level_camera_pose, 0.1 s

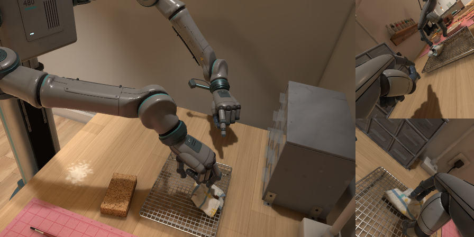R 94 532 473, 4 100 -1, 95 -4 -30, 51, tips 15 15 122, 24 80 123, 6 81 123, -9 31 78, -18 32 70. L 185 555 685, 8 86 -50, -15 50 85, 0, tips 32 -78 94, 29 -110 116, 5 -29 74, -8 -26 68, -19 -29 65. Camera 603, 5 60 80, 100 -9 0
R523633368504600499595496470051t500500500i500500500m500500500r500500500l500500500 L546639421508586450485550585000t500500500i500500500m500500500r500500500l500500500

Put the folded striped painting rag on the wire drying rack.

R517629370507600498595493470050i501500500m500499500l501500500 Lt501500500l501500500
